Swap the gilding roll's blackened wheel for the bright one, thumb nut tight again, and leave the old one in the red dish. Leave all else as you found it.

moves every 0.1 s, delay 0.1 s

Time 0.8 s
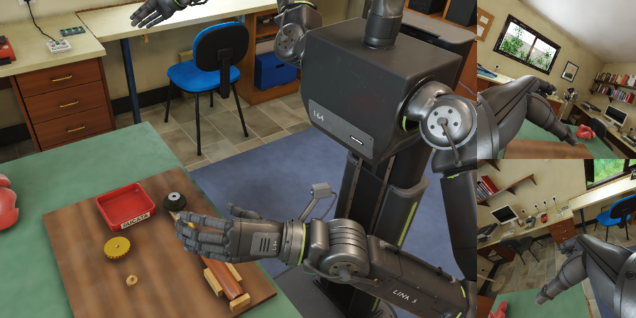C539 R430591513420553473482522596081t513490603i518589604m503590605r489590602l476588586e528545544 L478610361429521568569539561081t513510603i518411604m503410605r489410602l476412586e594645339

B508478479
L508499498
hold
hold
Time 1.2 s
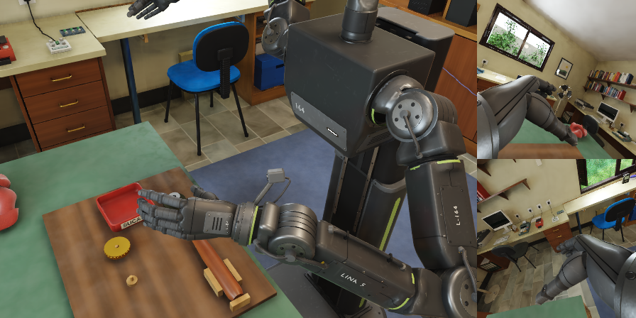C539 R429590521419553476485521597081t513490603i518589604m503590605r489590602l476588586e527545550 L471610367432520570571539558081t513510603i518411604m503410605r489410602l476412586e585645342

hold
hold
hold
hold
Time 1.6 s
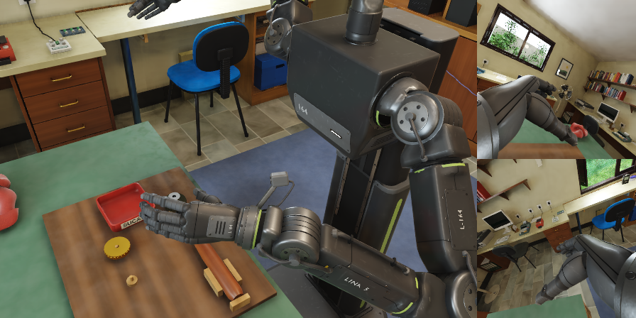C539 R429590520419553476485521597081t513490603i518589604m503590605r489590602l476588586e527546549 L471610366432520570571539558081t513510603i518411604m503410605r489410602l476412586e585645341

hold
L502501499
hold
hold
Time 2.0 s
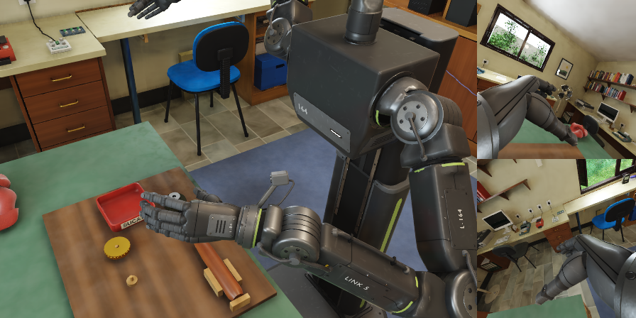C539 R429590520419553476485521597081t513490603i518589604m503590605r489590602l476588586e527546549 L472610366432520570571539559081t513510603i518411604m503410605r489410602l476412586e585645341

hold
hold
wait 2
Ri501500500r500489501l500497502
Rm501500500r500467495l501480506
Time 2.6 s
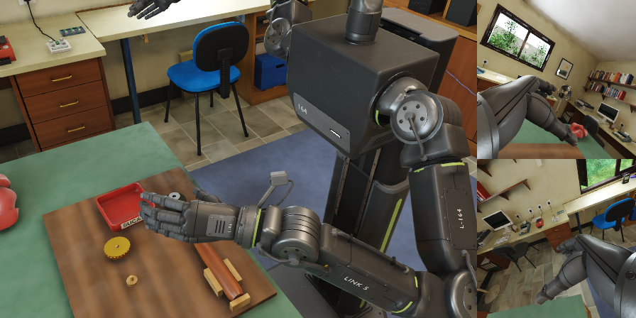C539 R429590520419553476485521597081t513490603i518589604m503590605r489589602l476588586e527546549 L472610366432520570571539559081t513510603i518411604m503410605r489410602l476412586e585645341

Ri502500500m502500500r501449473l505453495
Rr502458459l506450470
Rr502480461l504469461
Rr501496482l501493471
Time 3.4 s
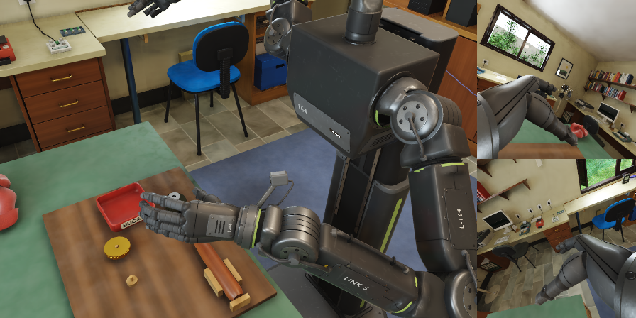C539 R429590520419553476485521597081t513489603i520589604m505590605r492534557l482533551e527546549 L472610366432520570571539558081t513510603i518411604m503410605r489410602l476412586e585645341

L501507499488500498500e499496497
L501512499480500497500e499494496
L502517497471501496500e499492495
L503521496463503495500e500488492
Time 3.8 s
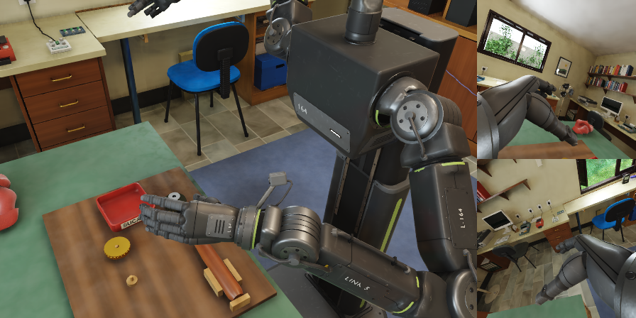C539 R429590520419553476485521597081t513489603i520589604m505590605r492533556l482533550e527545549 L472614365432534565572547550081t513510603i518411604m503410605r489410602l476412586e585644340

L505524494455506494500e500486490
L508527491449509494500e501483489
L511528488445512494500e502482489
L514528486442516494500e503480489
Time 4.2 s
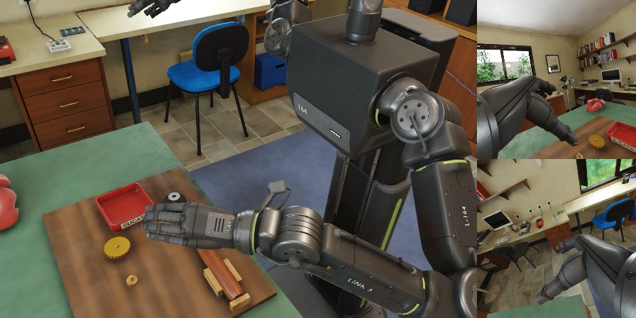C539 R429590520419553476485521597081t513489603i520589604m505590605r492533556l482533550e527546549 L473622363438564546577560520081t513510603i518411604m503410605r489410602l476412586e586640338

L517526484441520495500e504479489
L520523482441524495500e503480490
L521519481444527496500
L521516481448528497500
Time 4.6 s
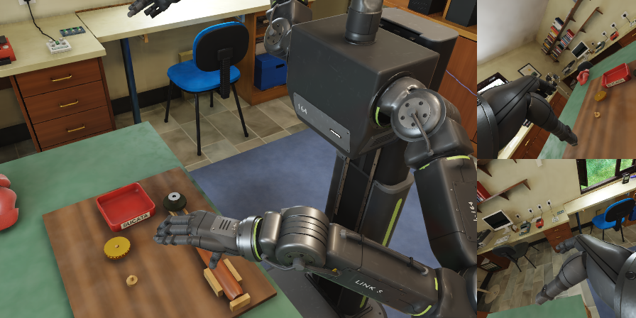C539 R429590520419553476485521597081t513489603i520589604m505590605r492533556l482533550e527546549 L479632355448585504576548457081t513510603i518411604m503410605r489410602l476412586e588633334

L520512483453529498500
L519509485459528498500
L517506487465526498500
L514504489472522499500
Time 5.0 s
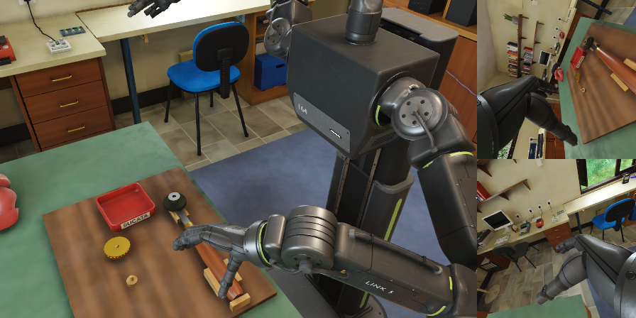C539 R429590520419553476485521597081t513489603i520589604m505590605r492533556l482533550e527546549 L484635349446582481559520422081t513510603i518411604m503410605r489410602l476412586e589629333

L510503492480517500500
L507502496488511500500
L504501498493506500500
hold
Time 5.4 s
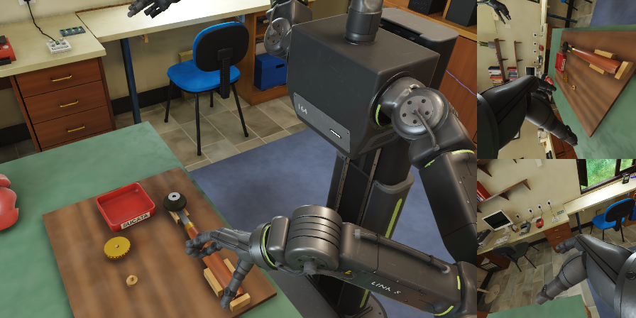C539 R429590520419553476485521597081t513489603i520589604m505590605r492533556l482533550e527546549 L487635346442577474543502410081t513510603i518411604m503410605r489410602l476412586e590626332

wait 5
L502501501
hold
hold
L501501501
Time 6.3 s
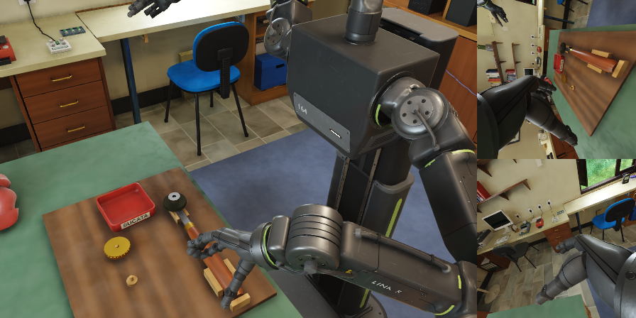C539 R429590520419553476485521597081t513489603i520589604m505590605r492533556l482533550e527546549 L488635346442576473542500409081t513510603i518411604m503410605r489410602l476412586e590626332

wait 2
R501502500499500500500
R501507499494501499500
R502516496485501497500
R503527490472503494500e496517515
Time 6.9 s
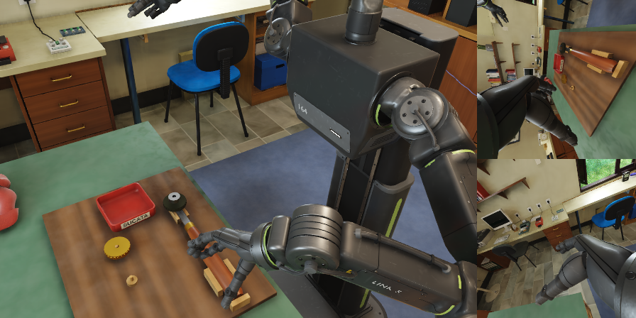C539 R429592519419552473486527595081t513489603i520589604m505590605r492533556l482533550e526547551 L488635346442576473542500409081t513510603i518411604m503410605r489410602l476412586e590626332

R504537482458504491500e493526521
R505544470445506488500e489535526
R507546454432509483500e483545529
R509543438421512477500e476555529
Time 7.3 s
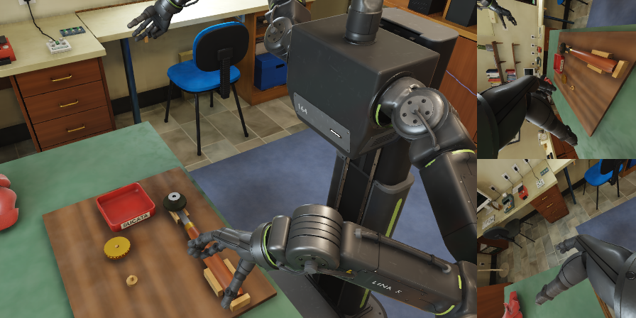C539 R430605510421539452497575567081t513489603i520589604m505590605r492533556l482533550e523557559 L488635346441576473542500409081t513510603i518411604m503410605r489410602l476412586e590626332

R511533422412514470500e468563526
R512518408406516461500e459570520
R513501400403517449500e449573510
R512486396404517437500e440573499
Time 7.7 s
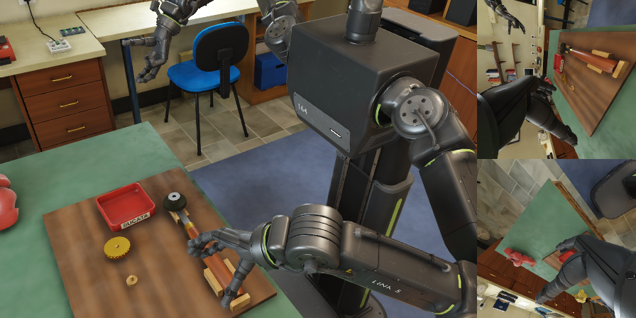C539 R433612482420510441534589469081t513489603i520589604m505590605r492533556l482533550e511578566 L488635347442576473542500409081t513510603i518411604m503410605r489410602l476412586e590626332

R512476395409515425500e430568483
R511472396418512415500e424558468
R513475396430509407500e420546452
R517484396444507401500e421529438 Le499498499
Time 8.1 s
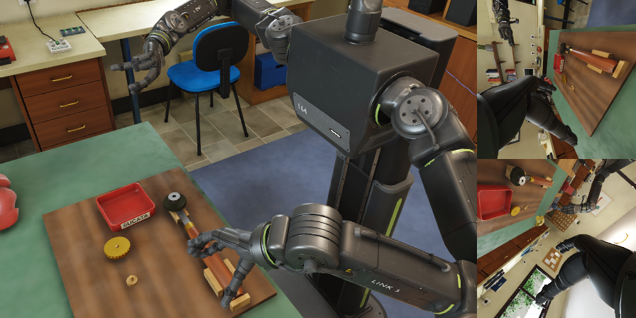C539 R435605452420518442558494419081t513489603i520589604m505590605r492533556l482533550e495594563 L487635347442576473542500409081t513510603i518411604m503410605r489410602l476412586e590626332

R525498396461506399500e424511426
R535514400478507402500e432491418 Le499499499
R544533410495510408500e444473414 Le499498499
R549549426510516418500e457460413
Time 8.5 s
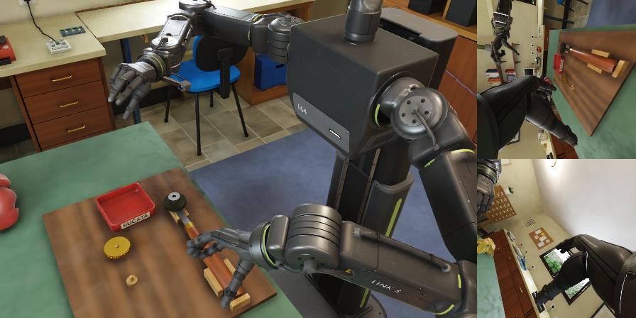C539 R442606418461558429495422438081t513489603i520589604m505590605r492533556l482533550e469601542 L487635346442576473542500409081t513510603i518411604m503410605r489410602l476412586e590625331

R550561447522523430500e471447414
R546566471530530443500e485439417
R536565496536536458500e497436425
R523558517537540472500e508436431
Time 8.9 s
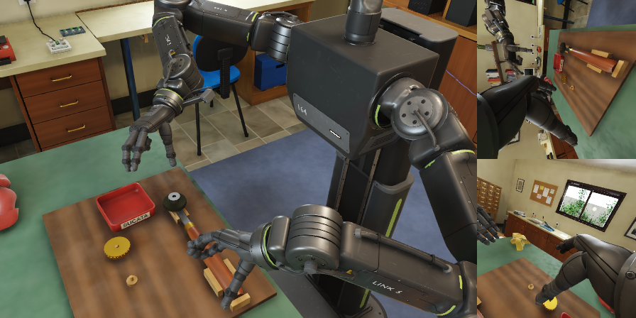C539 R459625401505585448430466438081t513489603i520589604m505590605r492533556l482533550e457588515 L488636346442576473542500409081t513510603i518411604m503410605r489410602l476412586e591625331

R512547532536541484500e516439440
R503534541533540493500e522445447
R497522543529537500500e524453456
R494512541524532504500e523461465
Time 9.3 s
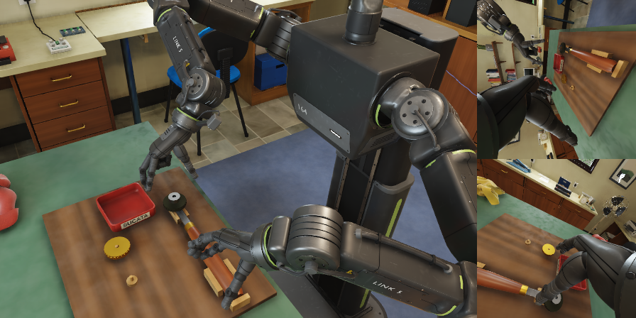C539 R463642413507598483403503475081t513489603i520589604m505590605r492533556l482533550e461566491 L488635346442576473542500409081t513510603i518411604m503410605r489410602l476412586e591625331

R494506534518525505500e520470473
R495502525513517505500e515479482
R497500515508510503500
hold
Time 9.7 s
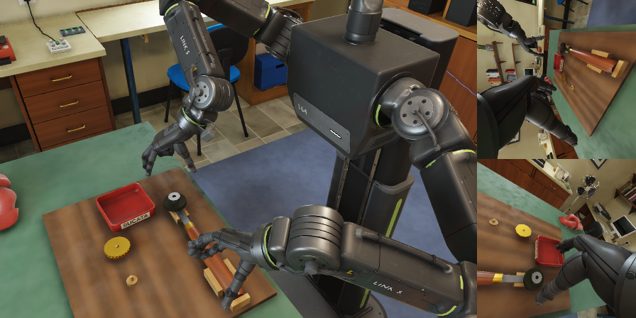C539 R461643422501600498400501498081t513489603i520589604m505590605r492533556l482533550e465559485 L488635346442576473542500409081t513510603i518411604m503410605r489410602l476412586e591625331

hold
hold
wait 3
R501502502
hold
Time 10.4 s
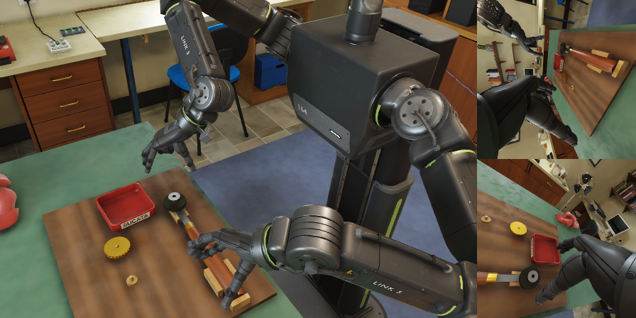C539 R461643423500600500400500500081t513489603i520589604m505590605r492533556l482533550e466558484 L488635346441576473542500409081t513510603i518411604m503410605r489410602l476412586e591625331

hold
hold
R501511502t500503501i500494501m500497500e503498494
R501521502t500509501i500488501m500491500e504499486
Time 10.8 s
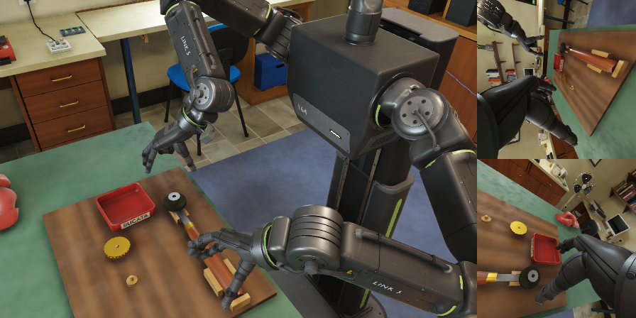C539 R461644423500600500400500500081t513490603i520587605m505589605r492533556l482533550e466558483 L488635346442576473542500409081t513510603i518411604m503410605r489410602l476412586e591625331

R501528502t500512501i500486501m500488500e502503483
R500528501t500512500i500490500m500488500e499507485
R500520501t500509500i500496500m500494500
Ri500498500m500495500
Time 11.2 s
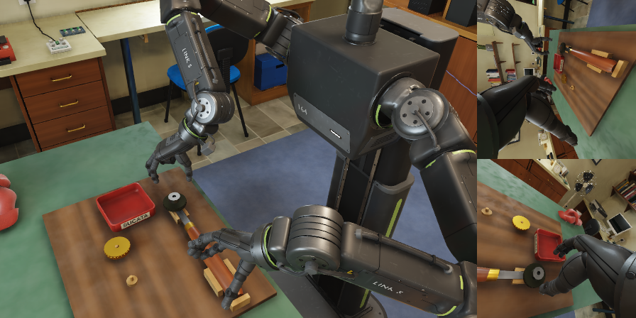C539 R461652423500600500400500500057t513504605i520573606m505575605r492533556l482533550e466560478 L488636346442576473542500409081t513510603i518411604m503410605r489410602l476412586e591625331

Rt500506500i500498500
R501502502t500514499i500493500m500493499r500500498l500500498
Rt500502500i500499500m500499500r500500499l501500500
Rt500496500
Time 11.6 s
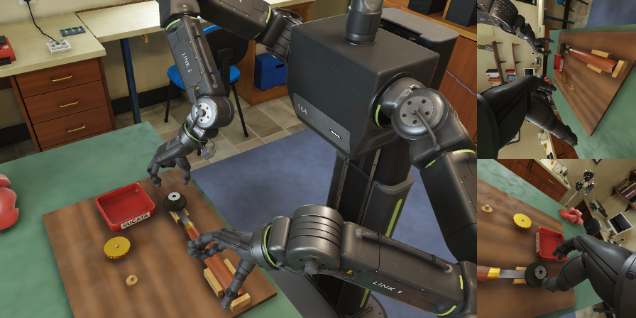C539 R461653423500600500400500500042t513514604i520569606m505570605r492533555l482533549e466561477 L488635346441576473542500409081t513510603i518411604m503410605r489410602l476412586e591625331

R500501501m500502500r500500501l500500501
hold
Ri500501500
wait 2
R501512501t500505500i500496500m500495501
R502523500
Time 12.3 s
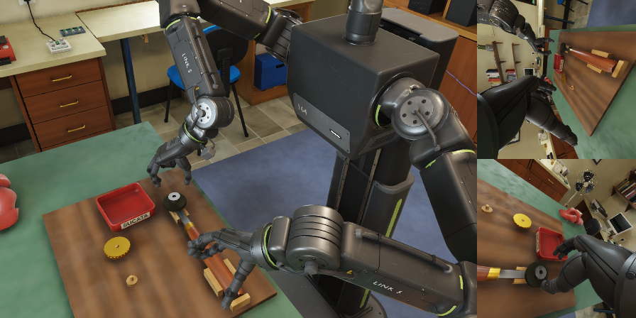C539 R461653423500600500400500500052t513507605i520571606m505572605r492533556l482533550e466561477 L488635346441576473542500409081t513510603i518411604m503410605r489410602l476412586e591625331

R502530500t500505500i500496500m500495500
R502529500t500504500i500495500m500494500
R501523501t500504500i500495500
R501517502t500505499i500497499m500497499
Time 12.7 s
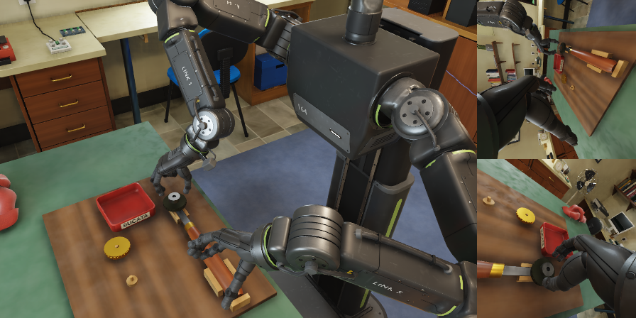C539 R461662423500600501400500500039t513513605i520565606m505564606r492533556l482533550e464568473 L488636346442576473542500409081t513510603i518411604m503410605r489410602l476412586e591625331

Rt501519496i499490498m500491497r500500498l500500498
Rt500502500i500498500m500498500r500501500l501500500
Rt500496501i500502501m500502501
R500502501t499492502m500505502r500500501l500500501
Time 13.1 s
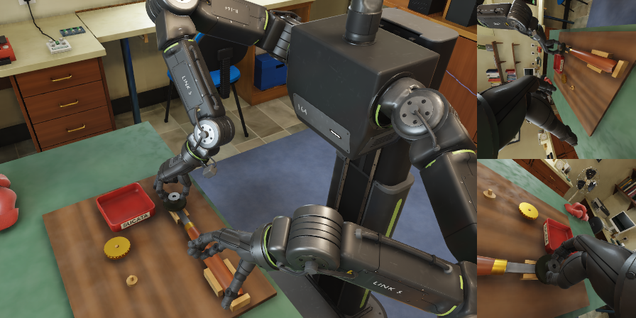C539 R461665423500600500400500500023t513523603i519559605m505559604r492534555l482533549e463569472 L488635346441576473542500409081t513510603i518411604m503410605r489410602l476412586e591625331

Rm500503500
Rt500498500m500501500
Rt500508500i500493500m500493500
Rt500513500i500487500m500488500
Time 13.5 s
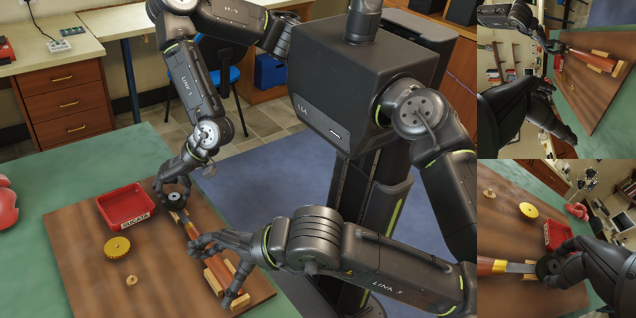C539 R461665423500600500400500500032t513517605i520561606m505562605r492534556l482533550e463569472 L488635346441576473542500409081t513510603i518411604m503410605r489410602l476412586e591625331

Rt500508500i500493500m500493500
R501500501500499500500t501507497i500497498m500498498r500500499l500500499
Rt502518493i499492496m500494496r500500498l501500498e502495500
R501501501500498500500t503528488i498487495m499488494r500500497
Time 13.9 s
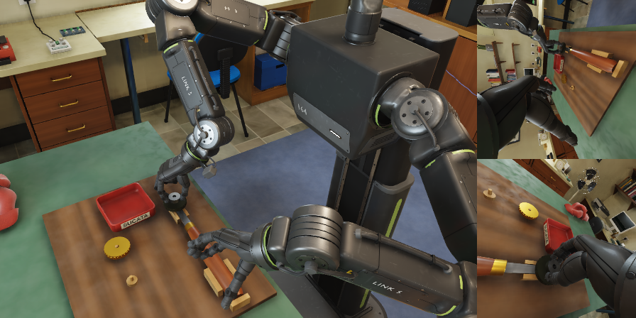C539 R461665423500600501400500500021t513524604i520557605m505557605r492534555l482533549e463569472 L488635346442576473542500409081t513510603i518411604m503410605r489410602l476412586e591625331

R500500501499497500500i498486495l501500498
R501500501499493500500t503526489i498484495m500486495r500500498l501500498
R501500502500486500500m500487495r500500498l500500498e496498514
R500500502500477500500r500500498l500500498e490505527
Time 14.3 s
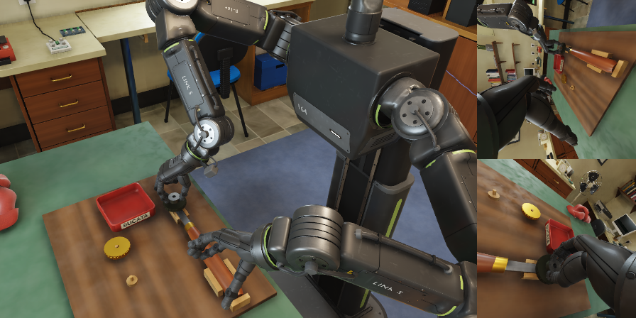C539 R461665423500600500400500495019t513525604i521557605m505556605r492533552l483533547e463569472 L488635346441576473542500409081t513510603i518411604m503410605r489410602l476412586e591625331

R500500502500466500500r500500498l500500498e483515543
R500500501499456500500t500523491i497485496m500490496r500500498e478525561
R501500501499448500500t498519493i497488496m501491496r500500498l500501498e479534573
R500500501499442500500t495521492i497486496m501490496r500501498e485539578
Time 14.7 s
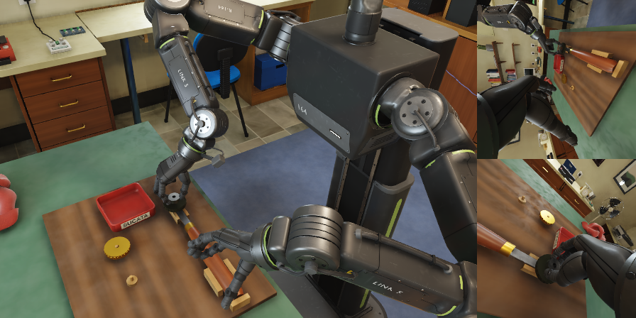C539 R461665423501600501410501457018t518526604i520556605m503555605r492533550l482533545e459573484 L488635346441576473542500409081t513510603i518411604m503410605r489410602l476412586e591625331

R500500502499449501500t495524490i498486495m501489495e492533566
R499499502498466501500t493525489i499486495m501489495l500501499
Rt490524489i499485495r499501499
R500499501499494500500t488524489
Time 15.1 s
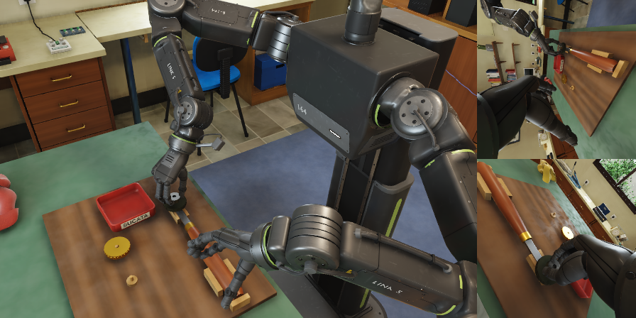C539 R461665423500600500443500418016t522527604i519555605m505554604r492534548l482535543e455585505 L488635346442576473542500409081t513510603i518411604m503410605r489410602l476412586e591625331

R501500501
Rt487524489m500490496r500501499
Rt492519493i499489497m500492497
R500501502500501500500t499507498i500497499m500496499e500502503
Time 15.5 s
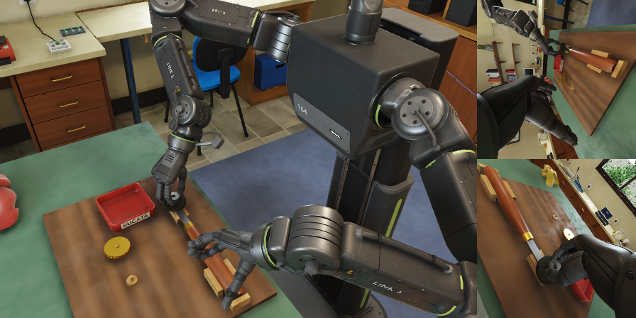C539 R461665423500600500444500417017t516526604i519555605m505556605r491535547l482535543e456585506 L488635346441576473542500409081t513510603i518411604m503410605r489410602l476412586e591625331

R499501502500504500500t506500500i500501500m500498499r500499500e499506504
R499501502500512500500t506499500i499502500m500499499e498512500
R500500502500523500500t504499500i499502500m500500499
R501501501500537500500t502499499i499503500m500501499e497510475
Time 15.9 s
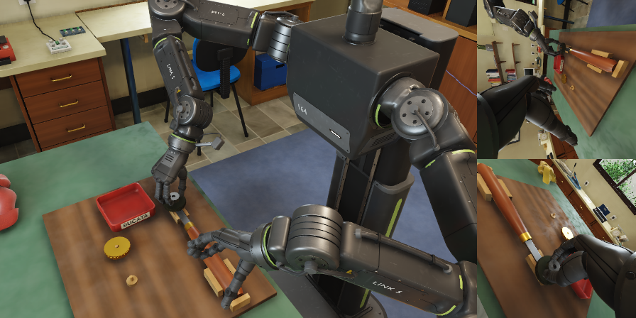C539 R461665423500600500438500422022t519523604i519557605m505557605r492535547l482535543e455587506 L488635346442576473542500409081t513510603i518411604m503410605r489410602l476412586e591625331

R502501501500550500500t500495500i500505500m500504500r500500501l500500501e498501458
R502501500500558500500t496494500i500505500m500505500r500499505l501498502e503484440
R502501500500562501500t494495501i501503500r500500504l500499504e511468427
R501500500501564501500i501500500m500501500r500500503l500499503e521458422
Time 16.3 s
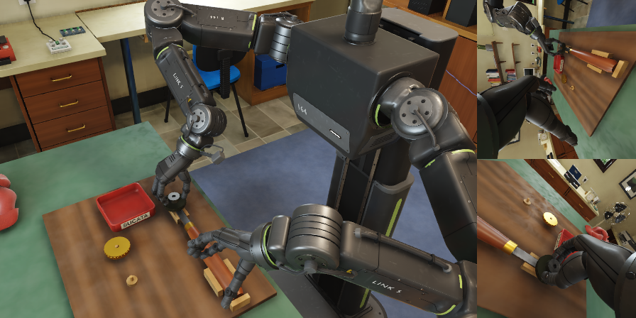C539 R461665423502600500406502465032t518518604i519563605m505562605r492534550l482533544e454589496 L488635346442576473542500409081t513510603i518411604m503410605r489410602l476412586e591625331

R500499500501564502500t496499500m500499501r500500502e529457424
R500499501501565502500l500500503e532464433
R500499501501565502500i500499500r500500502e534470441
R501499501501565501500e536474447
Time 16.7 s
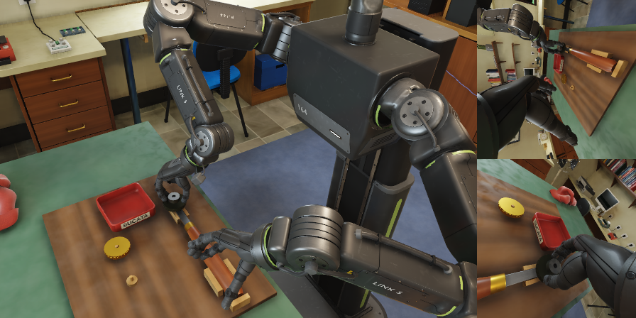C539 R461665423501600500407501536033t513517604i520562605m505562605r492534553l482533548e460577472 L488635346442576473542500409081t513510603i518411604m503410605r489410602l476412586e591625331

R501499500501561501500r500500502e532481457
R501499499500544501500r500500502l501500501e523488471
R501499499500525500500
R500500500
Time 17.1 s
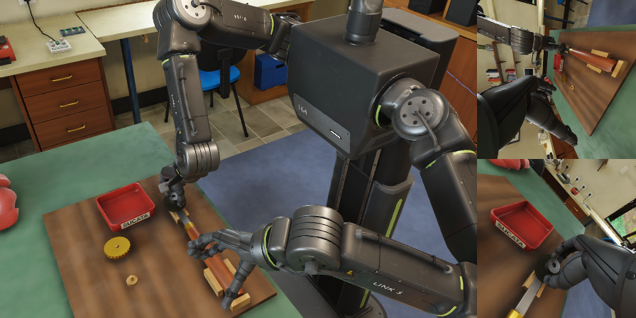C539 R461665423500600500446500584032t513517604i520561605m505561606r492534555l482533550e471570456 L488636346442576473542500409081t513510603i518411604m503410605r489410602l476412586e591625331

hold
hold
hold
Rt500505500i500495500m500494500
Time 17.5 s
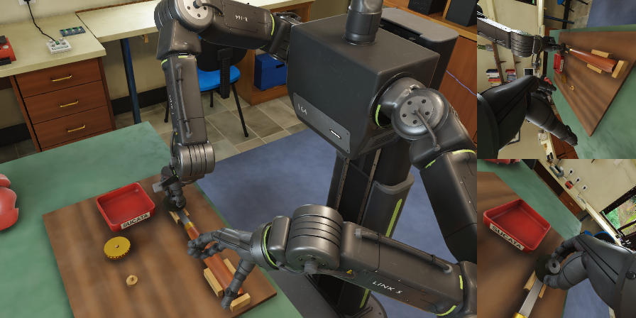C539 R461665423500600500449500586032t513517604i520561605m505561606r492534556l482533550e471570456 L488635346442576473542500409081t513510603i518411604m503410605r489410602l476412586e591625331

R500500502500499500500
R500500502500498500500i500495500m500494500
R500501502499495500500t500504500i500501500m500500499
R500501501499485500500t499500500i500498500m500498499
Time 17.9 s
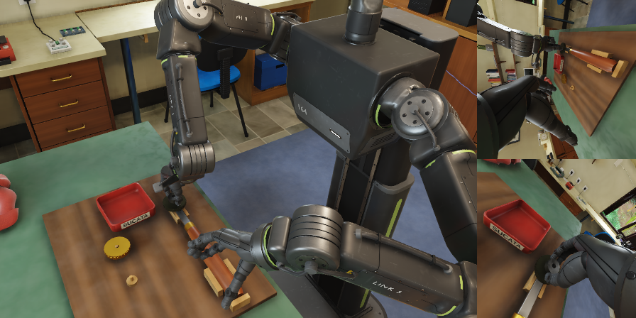C539 R461665423500600500447500585024t513522604i520558606m505557606r492534556l482533550e471570456 L488635346442576473542500409081t513510603i518411604m503410605r489410602l476412586e591625331

R501501501500474500500t500504499i499496499m500496498r500500499l500500499
R500500502500457501500t500506499i499494499m500495499r500500497l500500498
R500501502500443500500t500505499i499495499e489491526
R501500502500434500500t500506499r500500498l500500498e477499542
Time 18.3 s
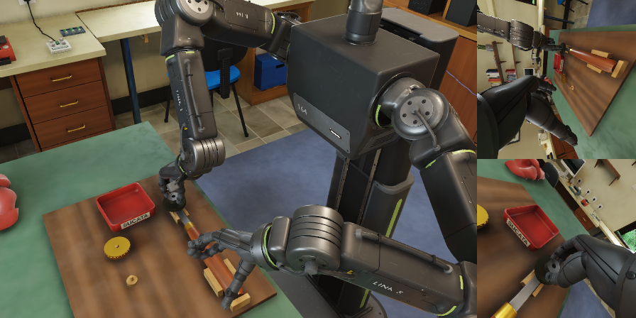C539 R461665423500600500417500556022t513522604i520557606m505555605r492534553l482533548e471567459 L488635346441576473542500409081t513510603i518411604m503410605r489410602l476412586e591625331

R501500502500430500500t501508498i500495499m500496499r500500498l500500498e473503552
R501501501499428500500t501509497m500495498r500500498e470509563
R502501501499428500500t500511497i499494498r500500498l501501498e468520576
R502500501499428500500t500512497m500495498r500500498e469534589
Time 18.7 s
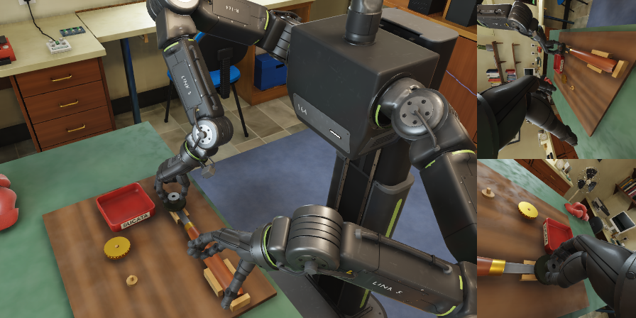C539 R461665423501600501402501480021t513523604i520557605m504555605r492534551l482534546e461570478 L488635346441576473542500409081t513510603i518411604m503410605r489410602l476412586e591625331

R501500502499428500500r500500498l500500498e476541594
R499500502498428500500r500500498l500500498e487539587
R499500502498430500500m501494498r500501498e496529568
R499500502498443500500e501514543
